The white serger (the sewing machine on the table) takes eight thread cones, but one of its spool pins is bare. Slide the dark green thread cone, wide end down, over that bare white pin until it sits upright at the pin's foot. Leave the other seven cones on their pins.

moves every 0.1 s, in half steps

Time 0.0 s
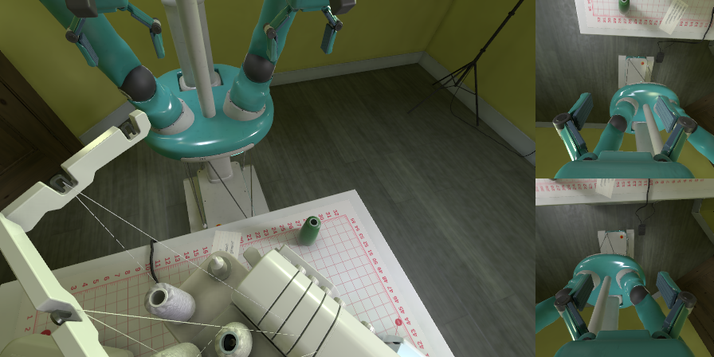C556 R440567353500600500405500469096e393543394 L516567362500600500405500469096e516546424

R500498500 L499498502
R508504498498498499500
R520514494497496498500
R539532486494490494500 L500496500
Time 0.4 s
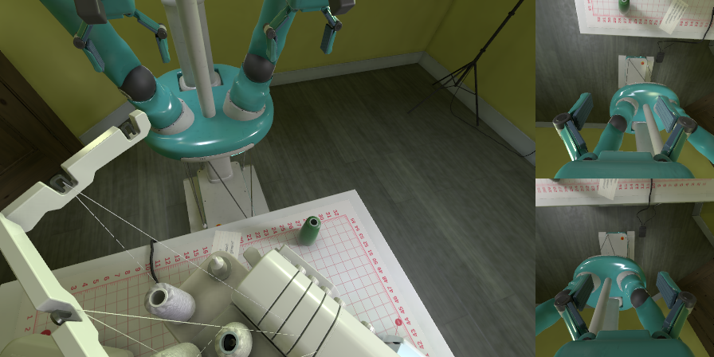C556 R443570351501600498406501467096e393543394 L515567362500600500405500469096e516545424

R560550476492484490500
R570562470488480488500
R575564469485476486500
R577564467484474483500
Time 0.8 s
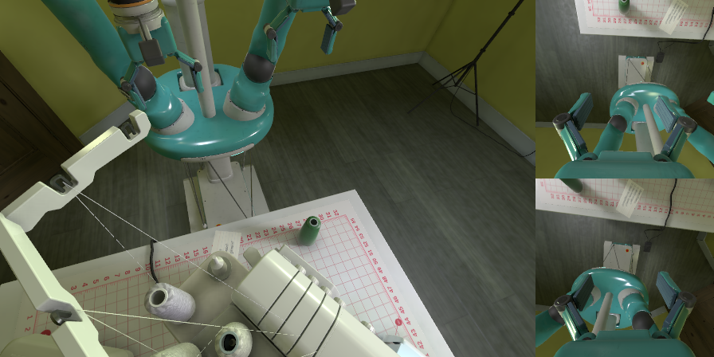C556 R456582346509599492411504455096e396543393 L516567362500600500405500469096e516546424

R580564462483472482500
R580564462483472482500
R579566464483472482500
R579568467483472482500
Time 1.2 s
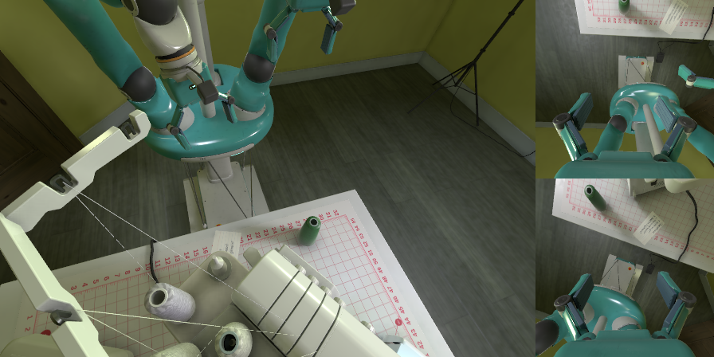C556 R475598337525595483425508435096e401544389 L516567362500600500405500469096e516546424

R581568468481470481500
R580568465481470481500
R577568463481472481500
R574568463483472482500
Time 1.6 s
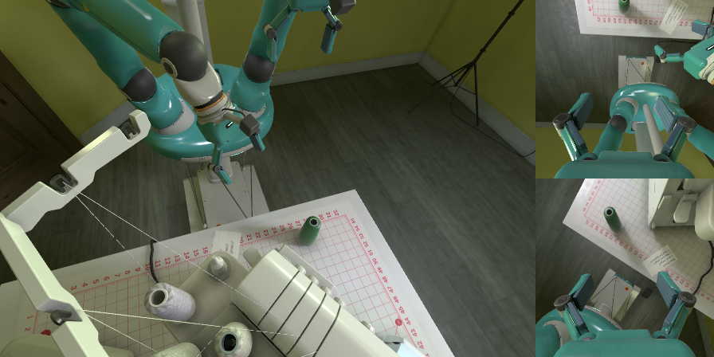C556 R492614329540589478441507419096e409547382 L516567362500600500405500469096e516546424

R574566468483472482500
R573568470484474483500
R572570471484474483500
R570570470486476484500
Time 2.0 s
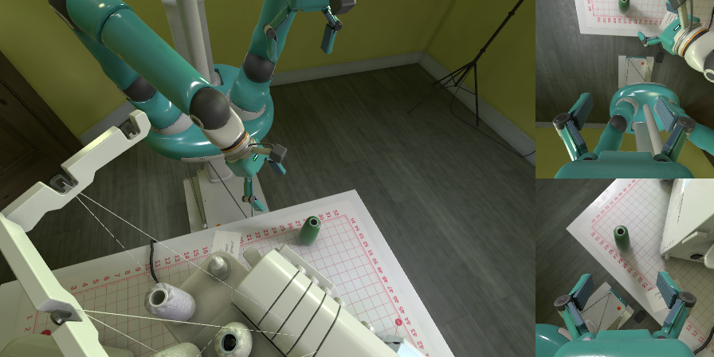C556 R506627324552582478457504410096e419553373 L515567362500600500405500469096e516545424

R568570474486480484500
R561562477490486489500
R549550478
R533536485497498498500
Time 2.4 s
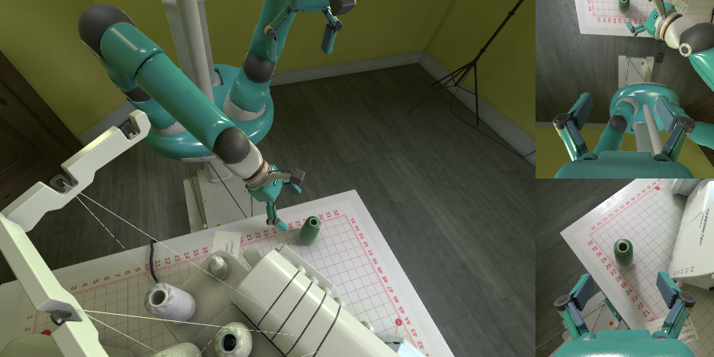C556 R520642318560577479467500406096e430563365 L516567362500600500405500469096e516545424

R520522494
R510508499
hold
hold
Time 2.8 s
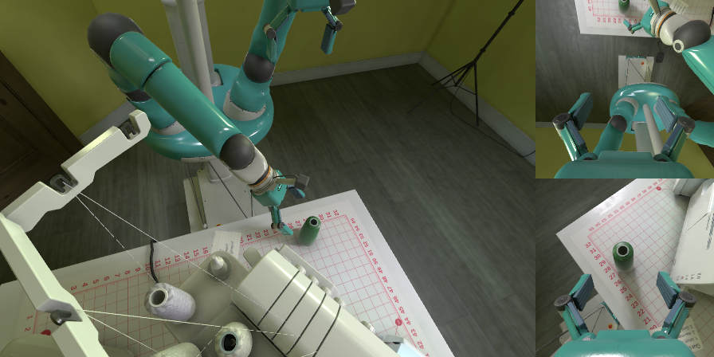C556 R522645318561577479467500406096e433566364 L515567362500600500405500469096e516546424

hold
hold
hold
R499494502
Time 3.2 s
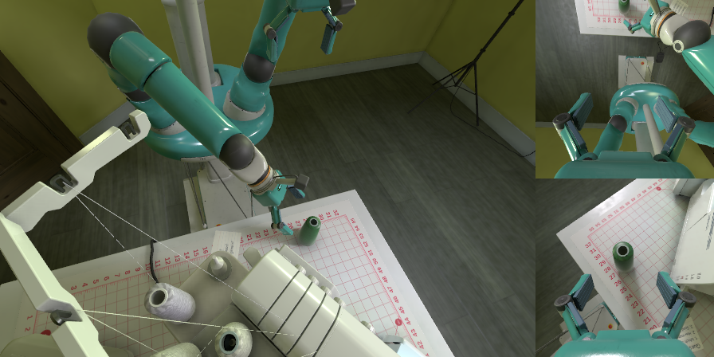C556 R522645318561577479467500406096e433566364 L516567362500600500405500469096e516546424

R499492502
hold
hold
R503500499
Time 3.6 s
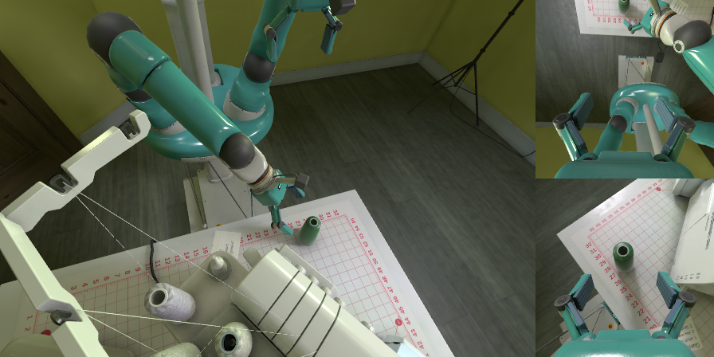C556 R522644318561577479467500406096e432565364 L515567362500600500405500469096e516546424

R512510496
R523526493
R536544492
R545554488500500500494
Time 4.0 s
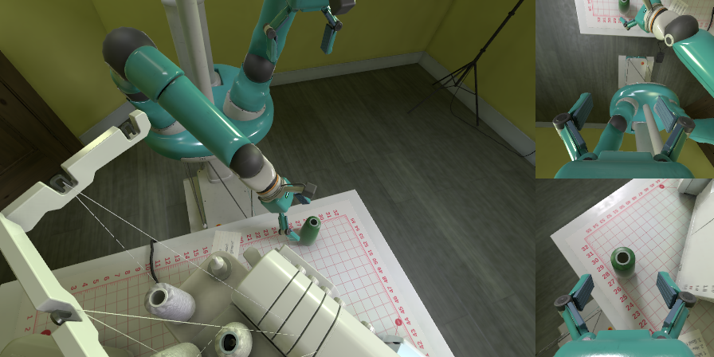C556 R528652316560577479467500406096e437570362 L515567362500600500405500469096e516546424

R543552487
R536544487500500500460
R527530491498500499460
R518516494499500497460
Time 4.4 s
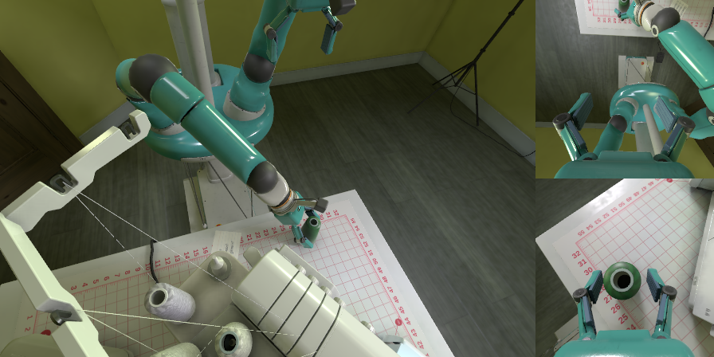C556 R535661313561577479467500406063e446580359 L516567362500600500405500469096e516546424

R508504498501500498460
R501498498500500500460
R500498500500500500490
R500498500500500500490
